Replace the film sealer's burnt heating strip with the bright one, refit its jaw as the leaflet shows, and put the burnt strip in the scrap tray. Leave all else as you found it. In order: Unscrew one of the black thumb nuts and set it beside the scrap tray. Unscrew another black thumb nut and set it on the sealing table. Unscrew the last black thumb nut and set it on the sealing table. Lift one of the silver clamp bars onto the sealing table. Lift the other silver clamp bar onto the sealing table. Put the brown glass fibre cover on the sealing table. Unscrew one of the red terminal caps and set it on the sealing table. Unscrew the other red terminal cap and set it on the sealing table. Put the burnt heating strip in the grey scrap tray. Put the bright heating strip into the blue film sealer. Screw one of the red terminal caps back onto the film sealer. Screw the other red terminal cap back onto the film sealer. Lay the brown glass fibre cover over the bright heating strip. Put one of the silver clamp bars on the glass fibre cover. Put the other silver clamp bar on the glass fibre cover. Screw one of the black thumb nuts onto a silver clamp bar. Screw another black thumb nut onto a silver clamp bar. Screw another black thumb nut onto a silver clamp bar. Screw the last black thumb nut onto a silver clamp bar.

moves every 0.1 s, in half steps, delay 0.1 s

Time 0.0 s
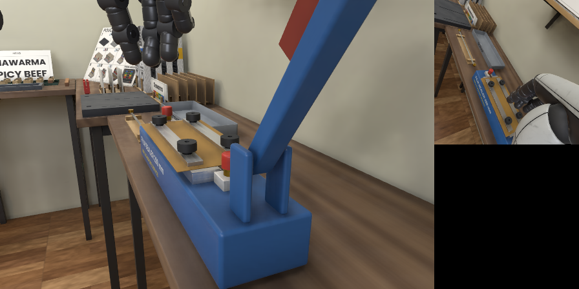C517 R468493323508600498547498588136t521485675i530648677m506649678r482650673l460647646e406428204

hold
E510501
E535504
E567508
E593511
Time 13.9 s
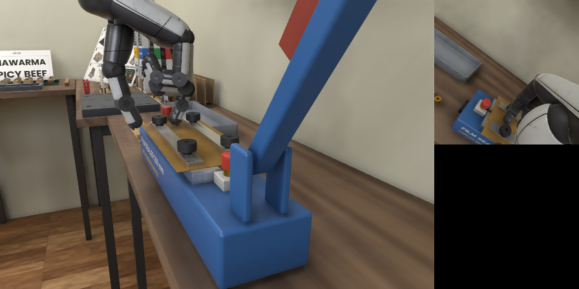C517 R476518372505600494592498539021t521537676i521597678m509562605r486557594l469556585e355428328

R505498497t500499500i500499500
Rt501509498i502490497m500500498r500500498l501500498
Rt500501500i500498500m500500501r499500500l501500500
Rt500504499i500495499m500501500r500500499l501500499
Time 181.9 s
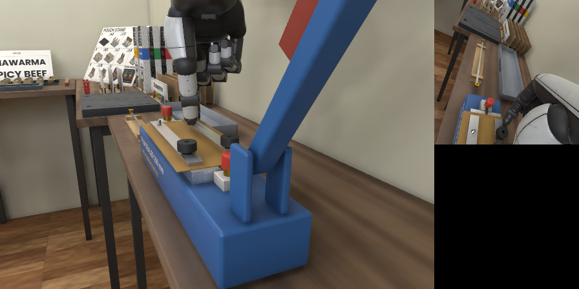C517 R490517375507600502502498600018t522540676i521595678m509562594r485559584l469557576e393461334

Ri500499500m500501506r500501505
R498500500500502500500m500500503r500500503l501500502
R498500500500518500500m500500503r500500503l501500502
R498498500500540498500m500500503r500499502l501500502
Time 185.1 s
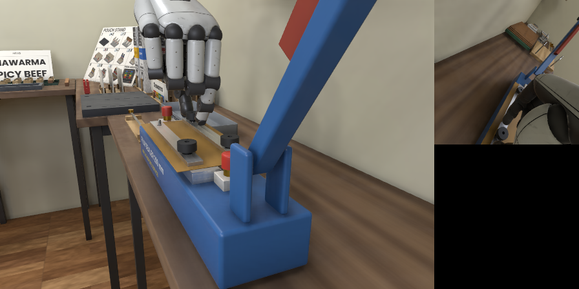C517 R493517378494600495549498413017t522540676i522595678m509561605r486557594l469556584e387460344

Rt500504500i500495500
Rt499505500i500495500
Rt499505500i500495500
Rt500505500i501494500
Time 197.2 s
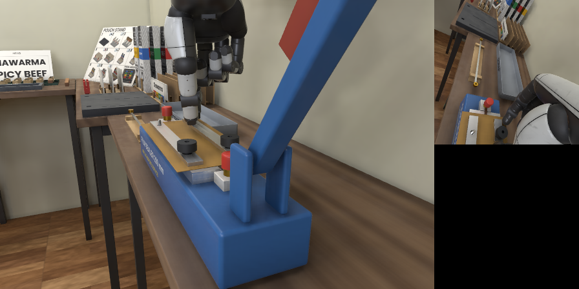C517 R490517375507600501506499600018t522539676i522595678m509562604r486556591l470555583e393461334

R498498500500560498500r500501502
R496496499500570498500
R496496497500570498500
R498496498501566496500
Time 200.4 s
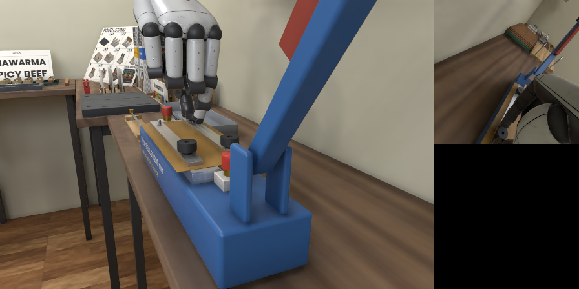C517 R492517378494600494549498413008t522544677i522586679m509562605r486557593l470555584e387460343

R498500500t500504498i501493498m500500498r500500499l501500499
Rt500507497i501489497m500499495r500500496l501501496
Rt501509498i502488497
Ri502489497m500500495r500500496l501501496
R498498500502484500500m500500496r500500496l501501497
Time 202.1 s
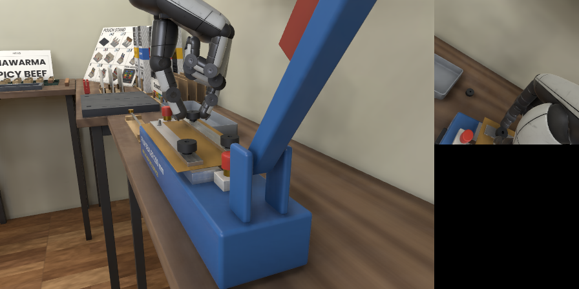C517 R490517378503600492595500532006t523547676i523585679m509564590r485560580l469560572e364458330

R498498498504444499500
R498500498502444500500
R498500498502442500500
R498500498502440502500
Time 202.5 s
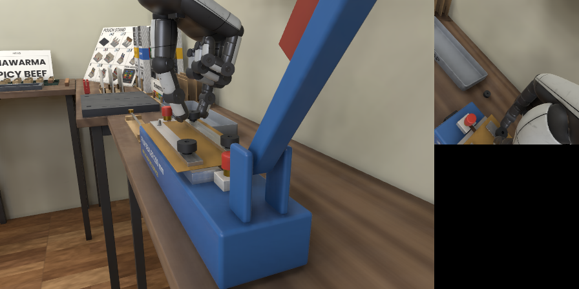C517 R490517377507600494574499568006t523547676i523585679m509564589r485560580l469560572e369458332

R498498498502436502500
R500500498502428502500
R500500498502432502500
R498500498502440502500
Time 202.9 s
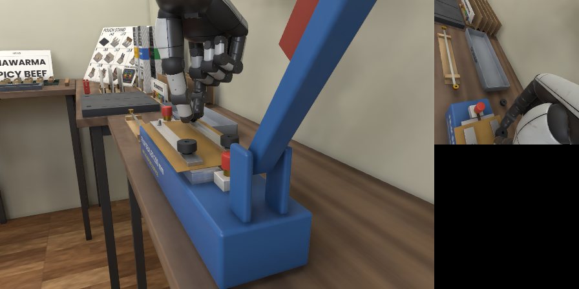C517 R490517376509600499533498594006t522547676i523584679m509564589r485560580l469560572e382459333

R499500496500456502500
R501500496499480504500
hold
hold
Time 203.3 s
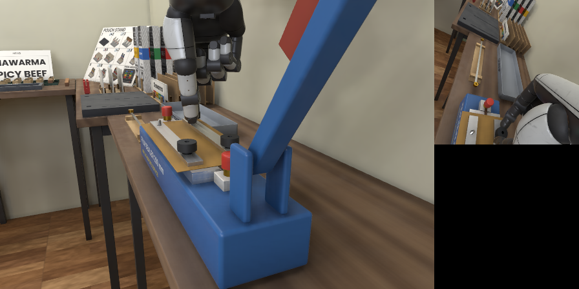C517 R490517375509600502502498600006t522546676i523584679m509564589r485560580l469560572e392460334

Rt500506498i501491497r500501499
Rt500502499i500497499
R498500498500500500500t500499500i500501500r500499500
Rt500499500i500501500r500499500
R498498498t500498500i500501500
Rt500497500i500502500
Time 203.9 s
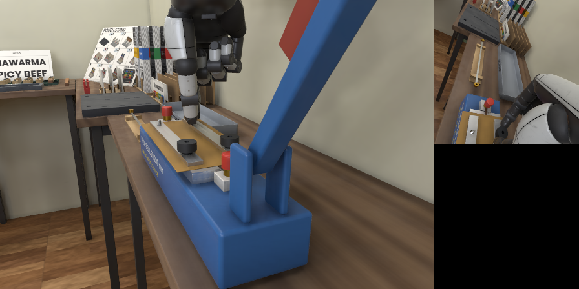C517 R490517375508600502502498600009t523545676i523587679m509564589r486560580l469560572e393461334

Rt500495500i500505499m500500502r500500502l500499501
Rt499494500i499509499m500497505r500497504l501498505
Rt499497501i499506500m500498510r500498508l500498504
Rm500501507r500499506l501498507
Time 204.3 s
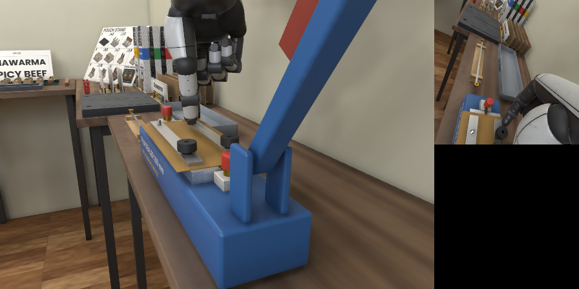C517 R490517375508600502502498600017t522539676i522594678m509562593r486558583l469558575e393461334

Rm500500505r500500504l500500505
Ri500498500m500500503r500500503l500501504
R498498500500502500500m500500503r500500503l500500502
R498498500500518500500m500500503r500500503l501499502
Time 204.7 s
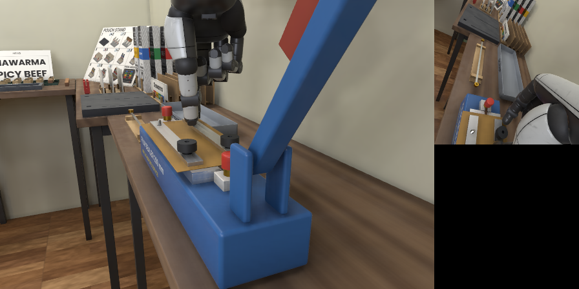C517 R490517375508600502502498600018t522539677i522595678m509561601r486557589l469558582e393461334

R498498500500538500500m500500503r500500503
R498498500500556498500m500500503r500500503l501499501
R498498498500568498500l501499501
R498496498500572498500
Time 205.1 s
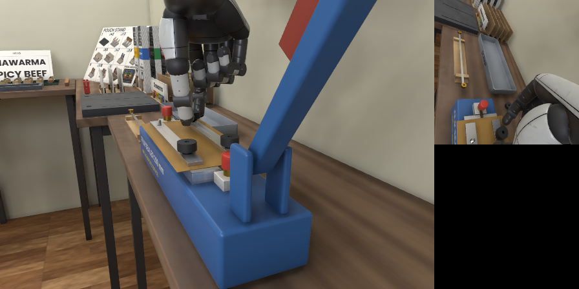C517 R490517376507600499533499594017t522539677i522594678m509561604r486557593l470556584e385459334

R498496500501566496500l500500501
R498496500499562496500
R498496500499560496500
R498496500499558496500
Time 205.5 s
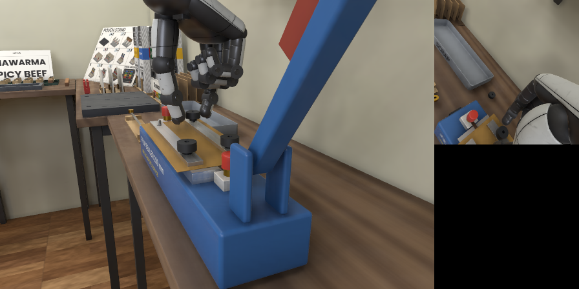C517 R490517377505600496574499568017t522539677i522594678m509561605r486557594l470556585e371458332

R498498500498556498500
R498498500498554498500
R498498500498556498500
R500496500498556498500
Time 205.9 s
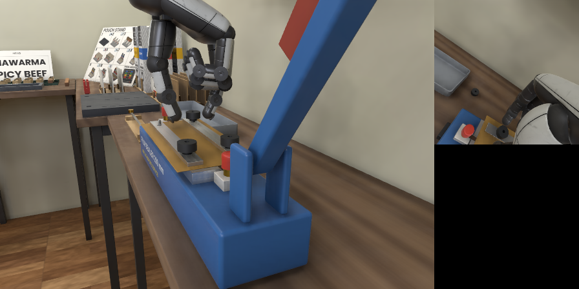C517 R489517377503600494595499531017t522539677i522594678m509561605r486557594l470556585e364458330

R500498500498556500500
R502498500498558500500
R502498500498568500500
R500498500496580499500
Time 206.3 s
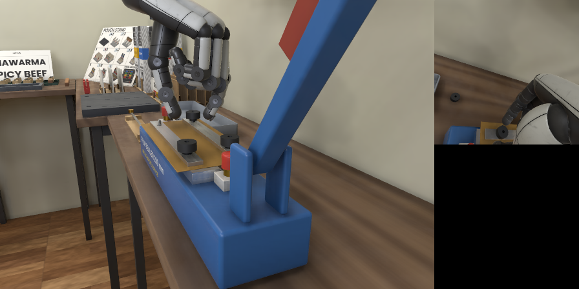C517 R490517378500600493599499487017t522539677i522594678m509561605r486557594l470556585e365458329

R502498500496588499500
R502498498498592502500
R502498500498584502500
R502500500497568504500
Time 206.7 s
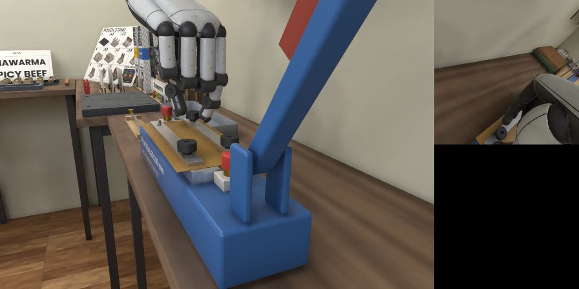C517 R492516378497600495571499430017t522539677i522594678m509561605r486557594l470556585e377458336

R500502500497546504500
R500502500497522504500
hold
hold
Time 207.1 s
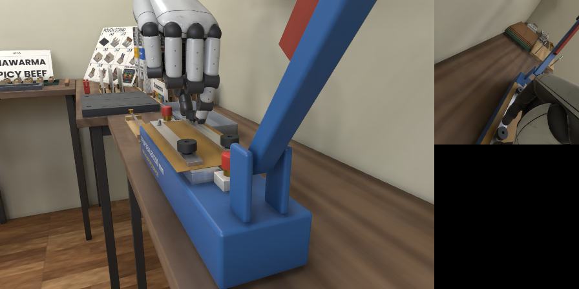C517 R492516378494600495548498412017t522539677i522594678m509561605r486557594l470556585e387460343

hold
Rt500507500i500494500
hold
Rt500507499i500493499
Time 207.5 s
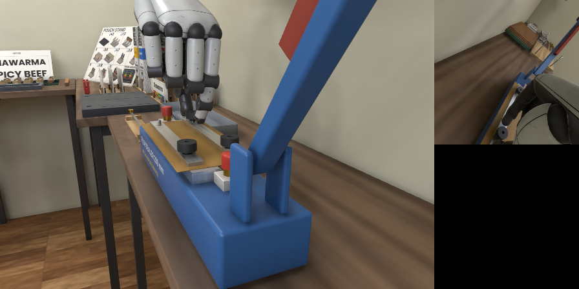C517 R492517378494600495548498413012t522543677i522591679m509561605r486557594l470556585e387460344

Rt499506500i500493500
Rt500501500i500499500
Rt500504498i500496498r500500499l501500499
Rt501508497i501492497m500500496r500500496l501500496
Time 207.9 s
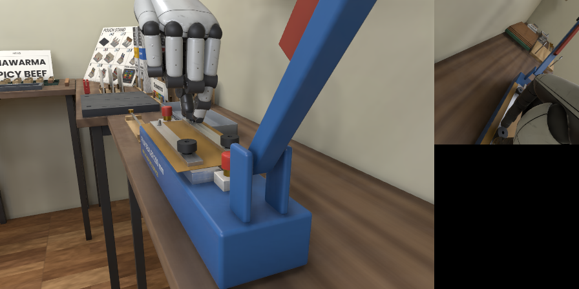C517 R493516378494600495549498413007t521546677i522587679m509562605r486557594l470556585e387460344

Rt501511497i502490497
R498498498500490500500m500500495r500500496l501501496
R498498498500470500500m500500495r500500496l501501496
R498496498500448498500r500500496
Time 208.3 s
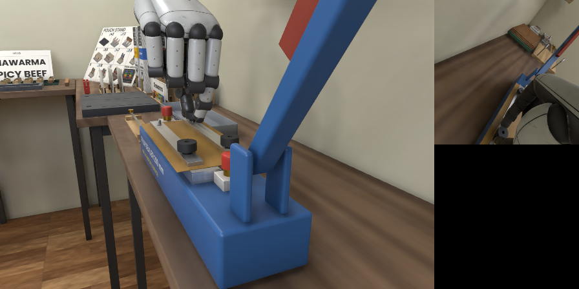C517 R492517379494600494554498416006t522547677i523586678m509562600r486557589l470556580e387460343

R498498498502426498500m500500496r500501496l500501497
R499498496502412498500m500500496r500501496l500501497
R499498496502408498500
R498500498502414498500t499509497m500500496r499501496l500501497
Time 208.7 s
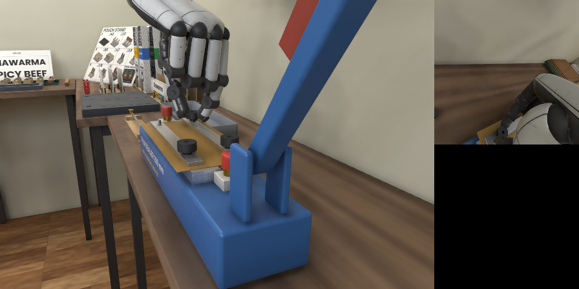C517 R491517378497600491591499458006t523547677i523586678m510562594r486558584l470558575e374458334

R498498498503426496500
R496498497503436496500m500501497r500502498l500501498
R496498497504440499500
R499498496504442499500m500502498r500502499
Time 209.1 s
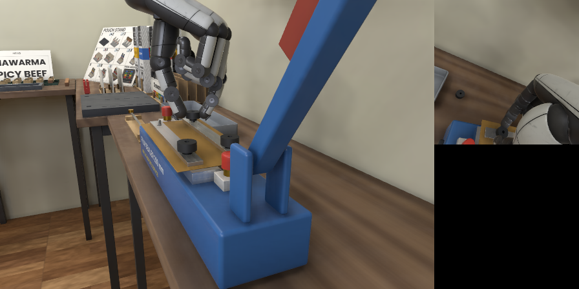C517 R490517378501600491599500511005t523548676i523587678m510563590r486559581l469559573e365458329

R499498496502444498500
R498498498502446498500
R500498498502446498500
R501498496504444501500
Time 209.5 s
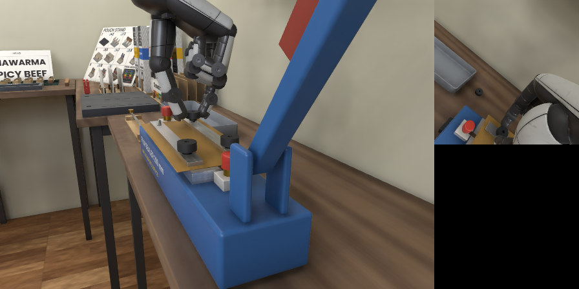C517 R489517377506600493586499551006t523548676i523587678m510565589r486560580l469559572e364458331

R498498498504442501500
R500498498502440500500
R500498498502438502500
R500498498502432502500
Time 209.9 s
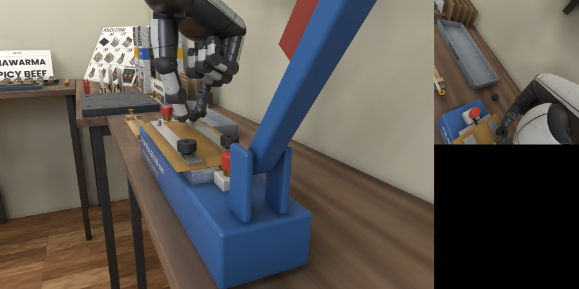C517 R489517376508600496557498582006t523548676i523587678m510565589r486560580l469559572e372458332

R500498498502428502500
R500498498502436502500
R500498498501446504500
R500498498499466504500
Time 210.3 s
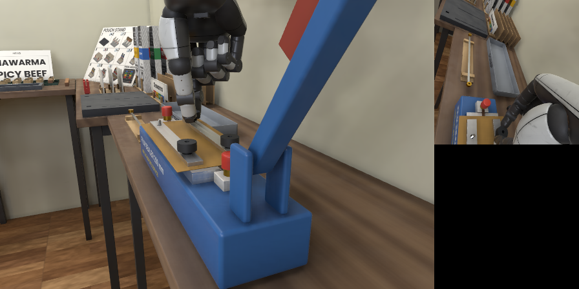C517 R490517375510600501511498599006t523548676i522587678m510565589r486560580l469559572e387459334

hold
R498498500
hold
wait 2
R498496498
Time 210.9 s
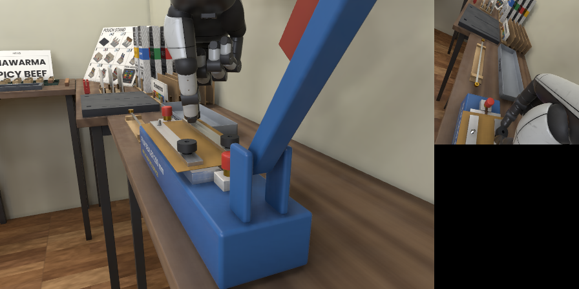C517 R490517375508600501502499600006t523548676i523587678m510565589r486560580l469559572e393461334

hold
R498494498
hold
R498498500
R498500498t499507499i501489497r499501499
R498498498
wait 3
Rt500506498i502491497
Rt500502499i501496499
Rt500499500i500501500
Rt500499500
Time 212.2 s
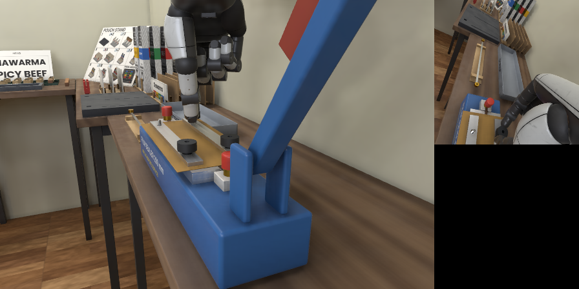C517 R490516375508600501502499600006t522548676i522587678m510565589r485561580l469559572e393461334

Rt500498500i500501500
Rt500497500i500502500
Rt500495500i499504499m500500501r500500501l500500501
Rt500493500i499506499m499501505r500497504l500499502
Ri499503500m499498509r500497509l501497507
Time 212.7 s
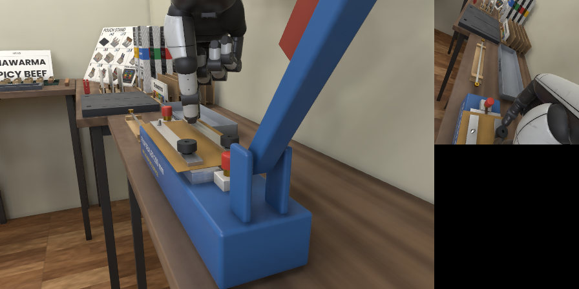C517 R490516374508600501502499600014t522543676i522592678m510565590r486560580l469559573e393461334

Rm499497511r500499506l501498504
Rm500498508r500500503l501498507
Rm500501505r500500503l501499506
Rm500500503
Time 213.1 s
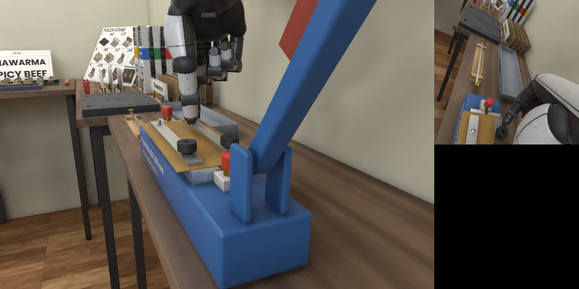C517 R490516374508600501502499600018t522539676i521595678m509562601r486558588l470556581e393461334

R498498500502516500500i500499500m500500503r500500503
R498498500502538500500m500500503r500500503l500500501
R498496500500556498500
R498496500498568498500r500499502
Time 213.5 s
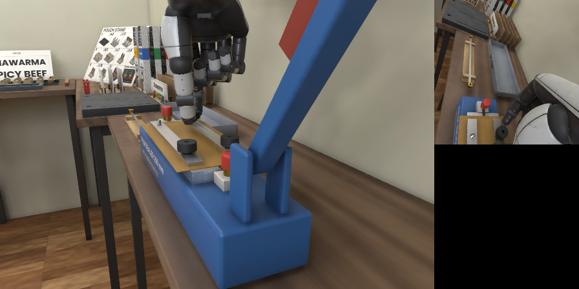C517 R490516375507600500520498598018t522539676i521595678m509562605r486558592l470555584e389460334

R498496500500572498500
R498496500501568496500
R498496500501562496500
R498496500499558496500
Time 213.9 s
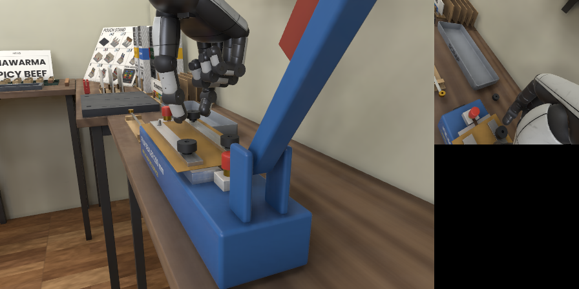C517 R490516376506600496565499576018t522539676i521594678m509562605r486557594l470555584e374458333

R498498500498558498500
R498500502498556498500
R498500502498554498500
R500498502498554498500
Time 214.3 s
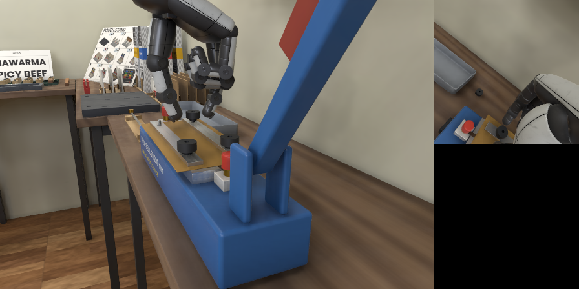C517 R490517377503600494591499541018t522539676i521594678m509562605r486557594l470555584e365458331

R500496500498556498500
R500498500498558498500
R500498500498558498500
R502498500498566500500
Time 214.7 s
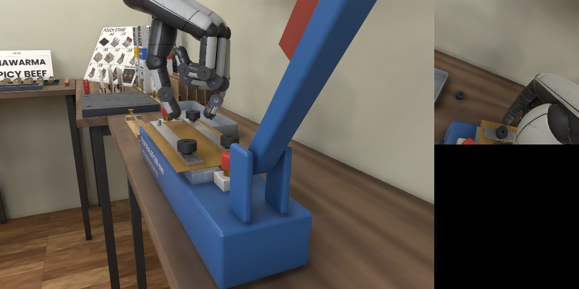C517 R490517378502600493600498500018t522539676i521594678m509562605r486557594l470555584e364458329

R502496500498578502500
R502498500496586501500
R502500500496590501500
R502500502498588502500
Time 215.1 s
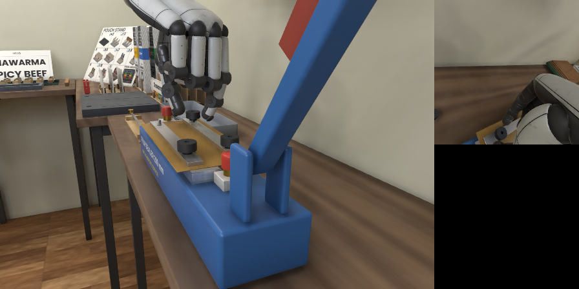C517 R491516378498600494583498444018t522539676i521594678m509562605r486557594l470555584e372458333

R500500502498570502500
R500502500497548504500
R500502500497524504500
hold
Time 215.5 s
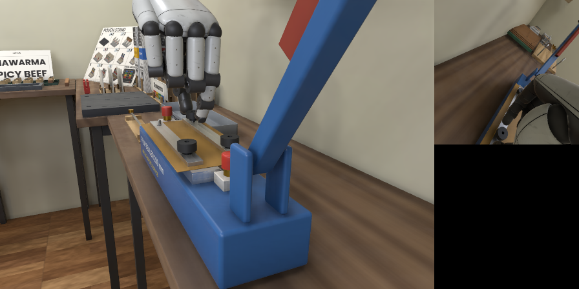C517 R493516378495600495549498413018t522539676i521594678m509562605r486557594l470555584e386460343

R498498498
hold
hold
Rt500501500i500497500
Rt499504500i500494500
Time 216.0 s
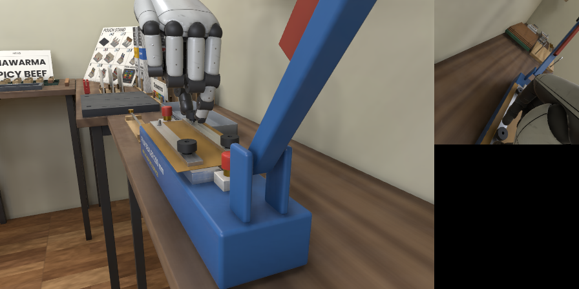C517 R493516378494600494549498413018t522539676i521594678m509562605r486557594l470555584e387460344

Ri500494500
Rt500504500i501494500
Rt500504500i501494500
Ri500494500
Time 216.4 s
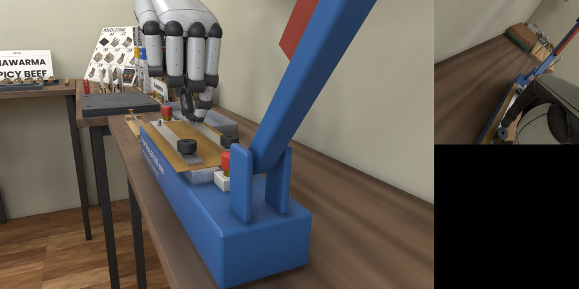C517 R493516378494600494549498413009t521544676i522587679m509562605r486557594l470555584e387460344

Rt500504500i500499499
Rt500502499i500495498m500500499
R498500500t501506498i502491497m500500496r500501497l501501497
Rt501509498i502488497m500499495r500500496l501501496
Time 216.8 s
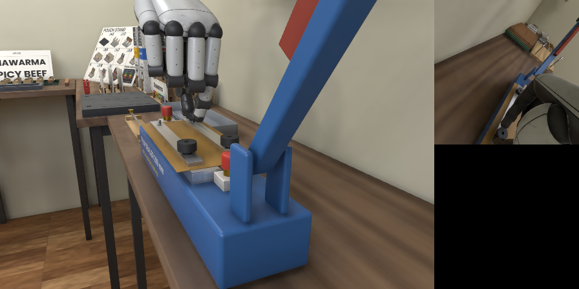C517 R493516378494600494549498413008t521545676i522586678m509562605r486557593l470555584e387460344

Rt501509498m500500495r500500496
R498498500500484500500m500500495r500500496l501501496
R498498500500462500500m500500496r500500496
R498498500502436500500m500500496r500501496l500501497
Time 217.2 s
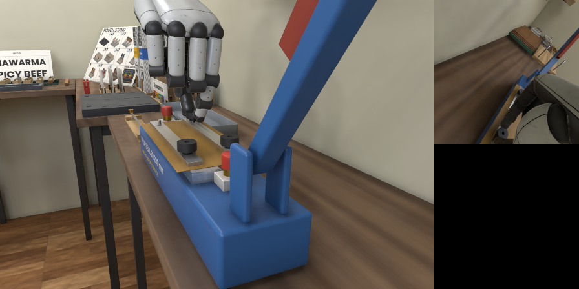C517 R493516378494600493556498417006t522546676i522585678m509562598r486557588l470557579e386460343

R498498498502416498500t500508498m500500496r500501496l500500497
R498498498502410498500m500500496r500501496l500501497
R498498498502410498500m500500496r500501496l500501497
R498498498503418496500m500500496l500501497
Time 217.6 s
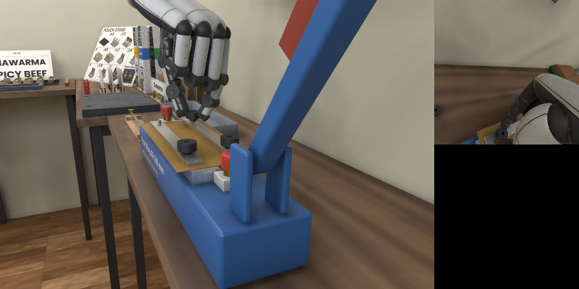C517 R491516379497600491593499464006t523546676i522584678m509562593r486558583l470558575e373458333

R496498497505430497500t499508498m500501497r499502498l500501498
R496498497505440497500
R499498496502442498500
R499498496502442498500m500501499r500502499
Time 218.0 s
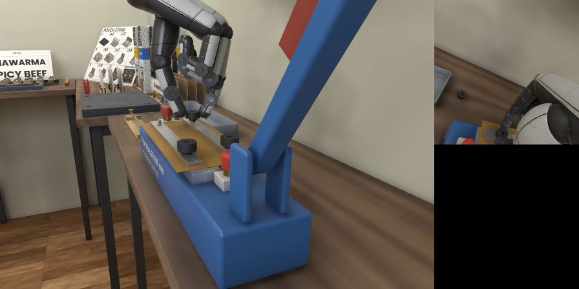C517 R490516378502600492599499515007t522546676i522585678m510563590r486560580l469559573e365458330

R499498496502444498500
R499498496502446498500
R499498496502444498500
R499498496504442501500
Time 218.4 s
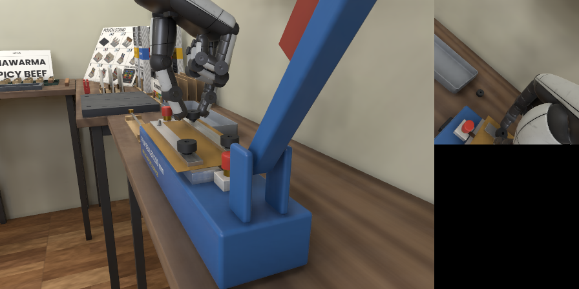C517 R490516377506600493584499554007t522546676i522585678m510564589r486561580l469559572e365458331

R501498496504442501500
R501500496502440500500
R501500496500434502500
R501500496500430502500
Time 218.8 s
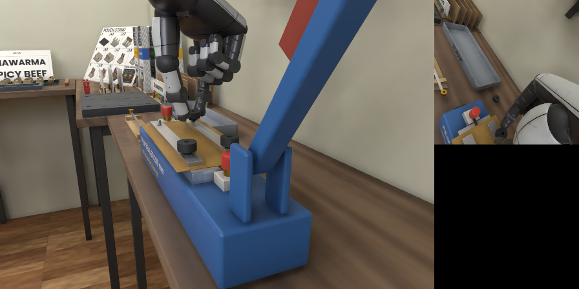C517 R489516376509600497552498585007t522546676i522585678m510564589r486561580l469559572e373458333

R501500496502432502500
R501500496502440502500
R503500496501456504500
R501500496499478504500
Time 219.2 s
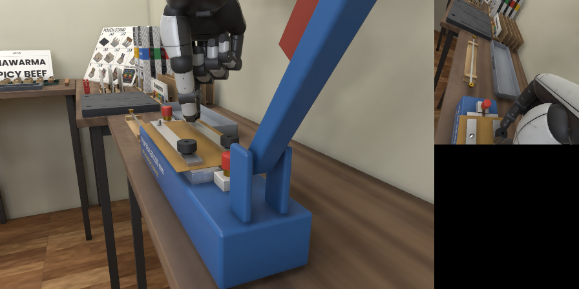C517 R490516375509600501507498600007t522546676i523584678m510564589r486561580l469559572e389460334

R501500496500494502500
hold
hold
hold
R501498496
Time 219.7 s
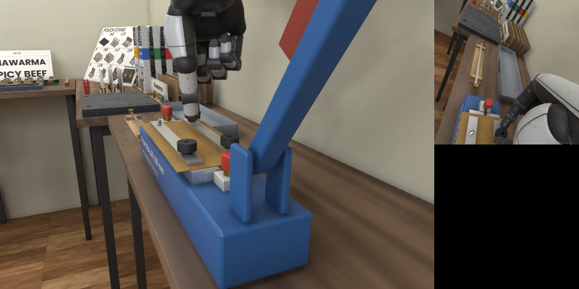C517 R490516375508600502501498600007t522546676i523585678m510564589r486561580l469559572e393461334

Rt498508498
R501496496
R501494496
R501494496
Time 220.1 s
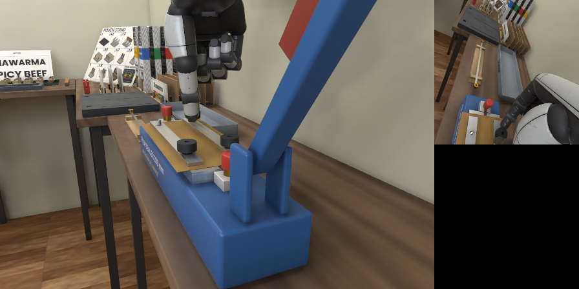C517 R490516375508600502502498600007t522546676i523585678m510564589r486561580l469559572e393461334

R501494496
R498494498
R498492500
R498490500
